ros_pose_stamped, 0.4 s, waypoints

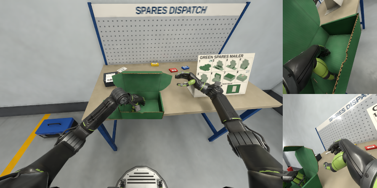R 606 -243 158, 5 97 -22, 88 6 47, 45, tips 15 17 124, 21 77 125, 4 77 125, -13 77 122, -28 79 109. L 481 19 17, 2 -1 -100, -74 67 -2, 81, tips 15 1 124, 21 -94 125, 4 -95 126, -12 -95 122, -27 -95 107. Base. Head 0 45. Camera 101 -1 533, 71 0 -71, 0 -100 0
right_pose: {position: {x: 0.6062, y: -0.2435, z: 0.1578}, orientation: {x: -0.413, y: -0.662, z: -0.547, w: 0.304}}
right_gripper: {position: 0.0447}
right_thumb: {thumb_x: 0.0150, thumb_y: 0.0173, thumb_z: 0.1241}
right_index: {index_x: 0.0211, index_y: 0.0771, index_z: 0.1254}
right_middle: {middle_x: 0.0041, middle_y: 0.0768, middle_z: 0.1252}
right_ring: {ring_x: -0.0125, ring_y: 0.0771, ring_z: 0.1221}
right_little: {little_x: -0.0276, little_y: 0.0793, little_z: 0.1090}
left_pose: {position: {x: 0.4812, y: 0.0185, z: 0.0169}, orientation: {x: -0.403, y: 0.915, z: -0.007, w: 0.006}}
left_gripper: {position: 0.0806}
left_thumb: {thumb_x: 0.0148, thumb_y: 0.0013, thumb_z: 0.1244}
left_index: {index_x: 0.0206, index_y: -0.0939, index_z: 0.1251}
left_middle: {middle_x: 0.0040, middle_y: -0.0946, middle_z: 0.1256}
left_ring: {ring_x: -0.0121, ring_y: -0.0951, ring_z: 0.1218}
left_little: {little_x: -0.0275, little_y: -0.0955, little_z: 0.1068}
base: {forward: 0.0000, left: 0.0000, turn_left: 0.000}
head: {pan: -0.001, tilt: 0.787}

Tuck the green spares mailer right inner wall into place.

right_pose: {position: {x: 0.6210, y: -0.2276, z: 0.1433}, orientation: {x: -0.491, y: -0.599, z: -0.494, w: 0.396}}
right_gripper: {position: 0.0450}
right_thumb: {thumb_x: 0.0151, thumb_y: 0.0169, thumb_z: 0.1242}
right_index: {index_x: 0.0211, index_y: 0.0772, index_z: 0.1255}
right_middle: {middle_x: 0.0041, middle_y: 0.0770, middle_z: 0.1253}
right_ring: {ring_x: -0.0126, ring_y: 0.0769, ring_z: 0.1221}
right_little: {little_x: -0.0280, little_y: 0.0795, little_z: 0.1096}
left_pose: {position: {x: 0.4808, y: 0.0186, z: 0.0070}, orientation: {x: -0.405, y: 0.914, z: -0.004, w: 0.002}}
left_gripper: {position: 0.0661}
left_thumb: {thumb_x: 0.0167, thumb_y: -0.0098, thumb_z: 0.1253}
left_index: {index_x: 0.0205, index_y: -0.0933, index_z: 0.1251}
left_middle: {middle_x: 0.0030, middle_y: -0.0966, middle_z: 0.1256}
left_ring: {ring_x: -0.0121, ring_y: -0.0953, ring_z: 0.1218}
left_little: {little_x: -0.0274, little_y: -0.0955, little_z: 0.1069}
head: {pan: -0.002, tilt: 0.787}
